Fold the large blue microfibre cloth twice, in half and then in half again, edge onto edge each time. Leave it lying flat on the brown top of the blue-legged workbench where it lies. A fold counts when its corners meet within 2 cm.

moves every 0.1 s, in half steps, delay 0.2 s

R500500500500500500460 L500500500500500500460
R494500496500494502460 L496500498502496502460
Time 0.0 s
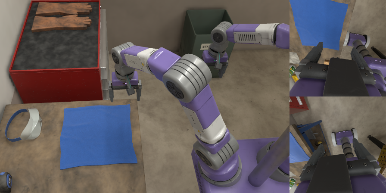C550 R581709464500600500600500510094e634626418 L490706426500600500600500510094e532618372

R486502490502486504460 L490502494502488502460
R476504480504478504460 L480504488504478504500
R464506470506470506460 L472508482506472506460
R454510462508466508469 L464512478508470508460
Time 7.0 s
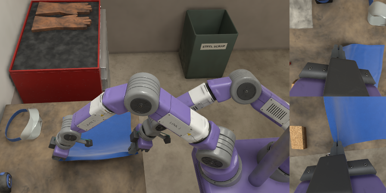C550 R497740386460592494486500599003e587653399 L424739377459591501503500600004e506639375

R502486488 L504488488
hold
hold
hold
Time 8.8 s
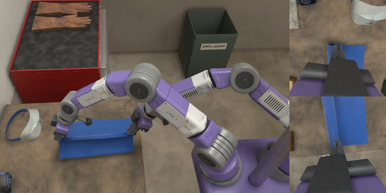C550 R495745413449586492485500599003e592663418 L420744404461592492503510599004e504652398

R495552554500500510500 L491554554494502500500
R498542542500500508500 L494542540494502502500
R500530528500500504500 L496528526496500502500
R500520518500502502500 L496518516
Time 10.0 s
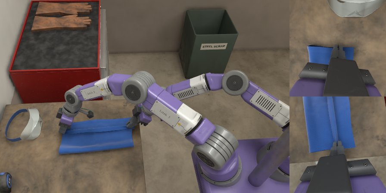C550 R493760430442581492485500599003e594680427 L417760421461591485503517598004e503671409

R498500522500500500514 L496500522500500500514
R498500512 L498500510
hold
hold
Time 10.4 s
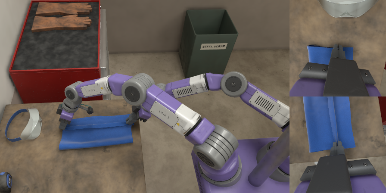C550 R492760436442581492485500599003e594683428 L417760426462591485503517598004e502674411

hold
hold
hold
hold
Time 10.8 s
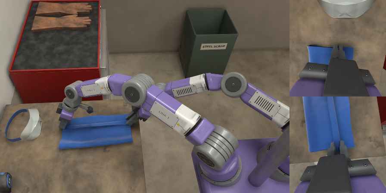C550 R492760436442581492485500599017e594683428 L416760426462591485503517598004e502674411

hold
hold
R502496500500502500500 L500498500500502500500
R512480506500508500500 L500490500500510498500
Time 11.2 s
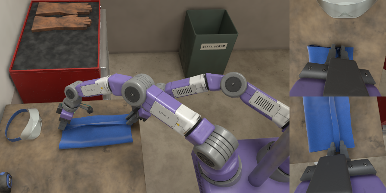C550 R492760436442581492485500599017e594683428 L416760426461591485503517598018e502674411

R524462512500516500500 L500478500500518496500
R542448522498524498500 L502468498502526494500
R560440531498530498500 L504464496502534494500
R574440539500532498500 L504464494500536494500
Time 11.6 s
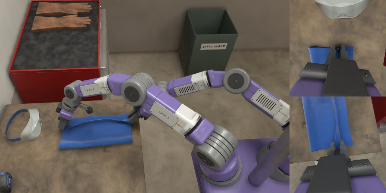C550 R496754438441581497494500600017e597671428 L417757426462592489513517598018e502669408

R582444541500530498500 L506466494500536492526
R588452543498530498500 L504470494500536492500
R590458545498530496500 L504474494500536494500
R594462547498530496500 L506480492500534494500
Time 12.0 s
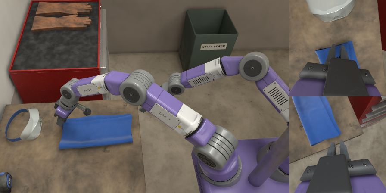C550 R512741446443581510518500598017e607649425 L418749425465594500540515590018e501661400

R596466547498528498500 L508482492500532492500
R596470547500528498500 L506486492500532492500
R596474549500528496500 L504486492500532494500
R596476547498528498500 L506492490500532494500
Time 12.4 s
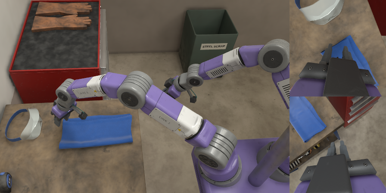C550 R533733457448582521539501592017e618636420 L419745423471595508563513577044e499657393

R600480549498530498500 L508494490502534492500
R602482549500530496500 L508496490502534492500
R598484547500530496500 L506498490500534494500
R594486545498530498500 L506504490500536492500
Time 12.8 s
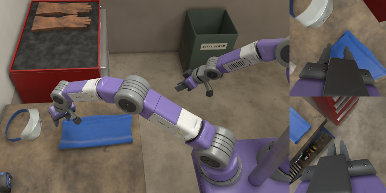C550 R555728467455583532559501581017e628628417 L421743421479597515581508558044e497657387

R592488545498532498500 L508510492500536492500
R586492541500532496500 L508512494500536492500
R574492535500530498500 L508514494500536492500
R558496527500526498500 L504516492500530494500
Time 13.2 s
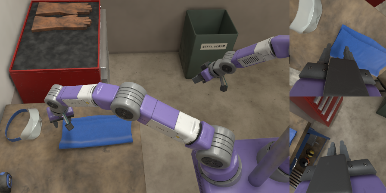C550 R576725477465584541576501565017e633623413 L422744420489598519594504534044e494661384

R544496520500520498500 L504518496500522496500
R532498514500510498500 L502518498500512498500
R524500512 L500518496
R514500508 L500510498
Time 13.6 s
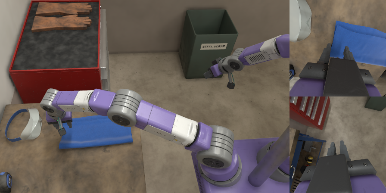C550 R587724483473585546586500551017e634622412 L423747418497598520599500515044e492667383

R504500502500500500500
L500502500
hold
hold
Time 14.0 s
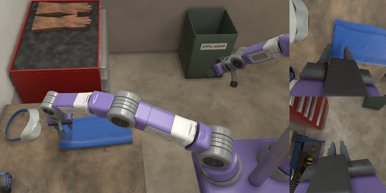C550 R590724484473585546587500550017e636622412 L423749418497598520599500514044e492667383

hold
R490500496500494500510 L500500502502492502483
R476502490500486500500 L498500504502482502500
R464502486500480502500 L496498504502474502500
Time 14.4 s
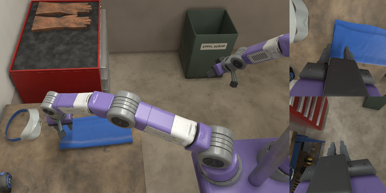C550 R589724483473585545586500552017e636622412 L423750418496598521599500517044e492667382

R452504482500476502500 L496498506502468504500
R442504477500474502500 L496498508504466506500
R434508473500474502500 L496500508504466504500
R428510469502474502500 L496498510504466504500
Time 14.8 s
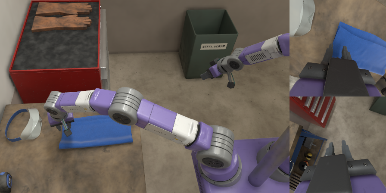C550 R579725479464584540575501566027e637624416 L422749419489597521592502539027e494662383

R424510467502474502500 L496500512502466504500
R418512465500474502500 L494500510502466504500
R416516465500474502500 L496500510502466504500
R414516465500474502500 L496500510502466504500
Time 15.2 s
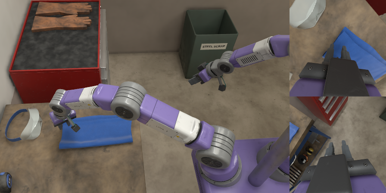C550 R562727472456584533561501579027e632628419 L421749422481596519579504561027e496660387

R412518463500474502500e468534524 L496500510504466504500
R410520461502476502500e464538524 L496500512504466504500
R408520461502476502500e460540522 L496500512502468504500
R410520461500474502500e458544520 L496502510502468504500
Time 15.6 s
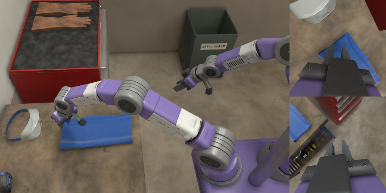C550 R543731464450583524544501590027e624635424 L420749424473595516560504580027e498658391

R410522461500474502500 L496502510502466504500
R412524461500474502500 L496502510502466504500
R414524463500474502500 L496502510504466506500
R418526465502474502500 L496502510504466506500
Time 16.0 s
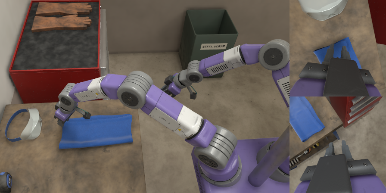C550 R523736455445583514526501597027e614646428 L420749426467594510538504592027e501658397

R422526465502474502500 L498504510502466504500
R428526467500474502500 L496504508502466504500
R432528471500474504500 L498506506502466504500
R438530473502474504500 L498506506504466504500
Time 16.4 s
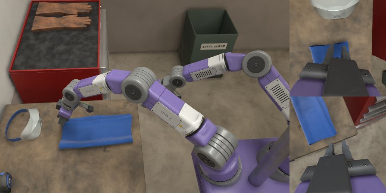C550 R506742448443582503506501600027e605661431 L419750428462592502513503599027e503660404

R446528473502476502500 L498506506504468504500
R456526478500482502500 L498506504502474504500
R466524484500488502500 L500506504500482502500
R476522492 L500506504
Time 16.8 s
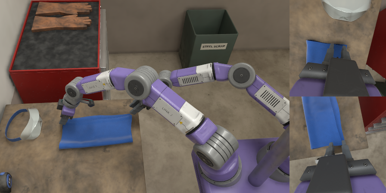C550 R494748442442581493489500599027e597677430 L418751429459591495489500599027e505664410

R484518494500498500500 L500506502500498500500
R490512496
hold
R500500500
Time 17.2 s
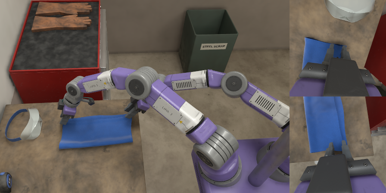C550 R490752440442581491486500599027e593683427 L418753430459591494485500599027e506666411

hold
R500502500 L500504500
R500516500 L498518500
R500530500 L498532500
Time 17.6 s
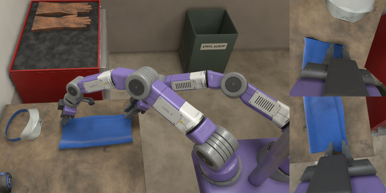C550 R490752440442581491486500599027e593683427 L418753430459591494485500599027e506666411

R500534500 L498536500
R500530500500500502500 L500532500
R500522500 L500524500
R500514500 L500514500
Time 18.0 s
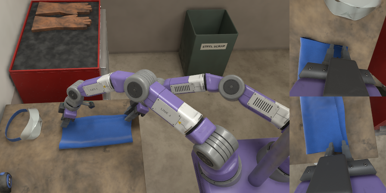C550 R490759440442581491486500599027e593688427 L418760430460591494485500599027e504671412

R500508500
hold
hold
hold
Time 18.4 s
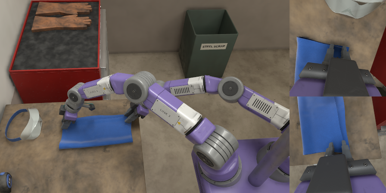C550 R490761440441581491486500599027e593689427 L418762430459591494485500599027e504672412

L500502500
R500502500 L500504500
R500504500 L500506500
R500506500 L500508500
R500504500500500500492 L500508500500500498492
R500504500 L500508500
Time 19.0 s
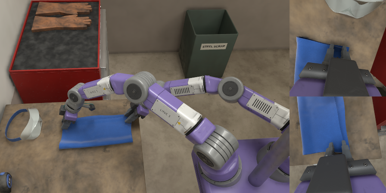C550 R490761440441580491486500599027e593689427 L418762430459591494485500599027e504673412

R500506500
L500508500500500500500
R500506500 L500508500500500500492
R498508500500500498492
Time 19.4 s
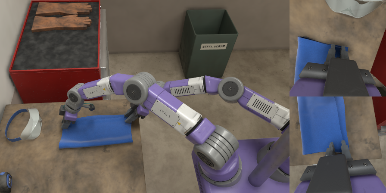C550 R490762440441580492486500599019e593689427 L418762430460591494485500599019e504673412

L500508500500500500495
R500508500500498498495
L500508500500500498497
R500508500500500500497
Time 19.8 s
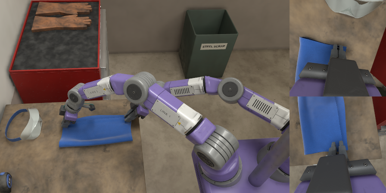C550 R490762440441580491485500599005e592690426 L418762430459591494485500599006e504673412

hold
R500508500500500498500
hold
hold
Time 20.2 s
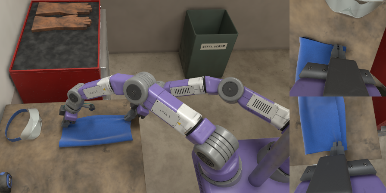C550 R490762441441580491485500599003e592690427 L418762430460591494485500599004e504673412

R500498498 L500496500
R500484498500500496500 L500484500498500500500
R500472500 L498470500
R502462502 L500462502
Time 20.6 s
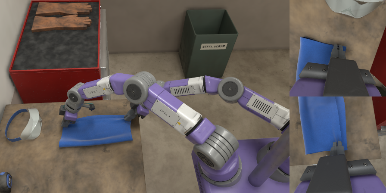C550 R490760440442581491485500599003e592688426 L418761430460591494485500599004e504672412

R502468502 L500466502
R500478506 L500478504
R498490504 L498490504
hold
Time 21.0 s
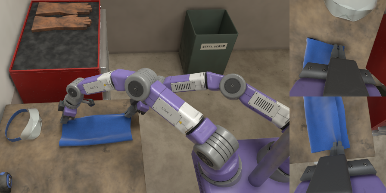C550 R490754441443581492485500599003e593684427 L418754430460591494485500599004e505668411

hold
hold
L500514500
L500528500
L498530500
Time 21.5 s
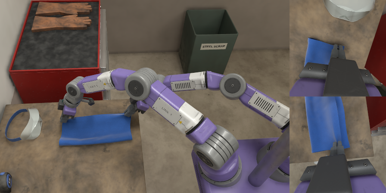C550 R490753441442581492485500599003e593684427 L418754431460591494485500599004e505668411

L500522500500502500519
hold
L500504498500500500500
hold
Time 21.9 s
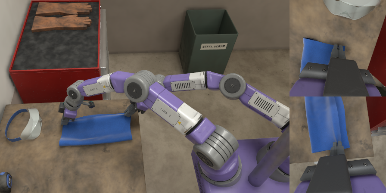C550 R490753441443581492485500599003e593684427 L418759431460591494486500599004e504671412

hold
hold
L502498500
L500492500
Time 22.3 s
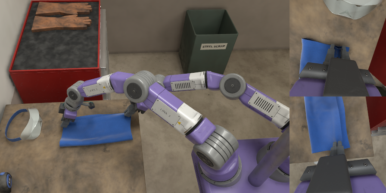C550 R490753441443581492485500599003e593684427 L418760430460591494486500599023e504671412

L500486502
L500488500
L500496500
hold
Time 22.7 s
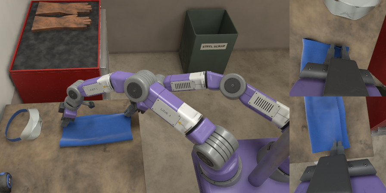C550 R490753441443581492485500599003e593684427 L418758431460591494486500599023e504670412

hold
L500510508
L500518514
L500520512
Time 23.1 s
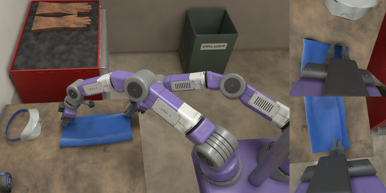C550 R490753441443581492485500599003e593684427 L418758431460591494486500599023e504671412

L500518506
L500510502502500500500
hold
hold
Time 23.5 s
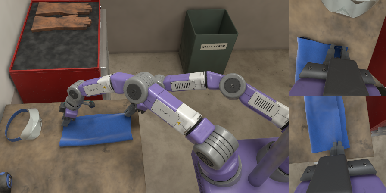C550 R490753441443581492485500599003e593684427 L418762433460591494486500599023e504674413

hold
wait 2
L500502502
L500504502
L500506500
